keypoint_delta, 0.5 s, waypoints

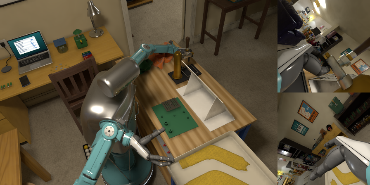R 21 742 407, 98 -1 20, 19 29 -94, 96, tips 15 -12 123, 21 106 124, 4 106 125. L 260 1058 1301, 9 -16 -98, -100 1 -10, 6, tips 15 -30 124, 17 -59 124, 6 -43 71. Base. Camera 1223, -8 73 68, 99 11 0

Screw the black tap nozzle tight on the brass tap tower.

R500500500500500500500500500 L435500474636497541615497561t502482495i501514495m500500495 B500500500
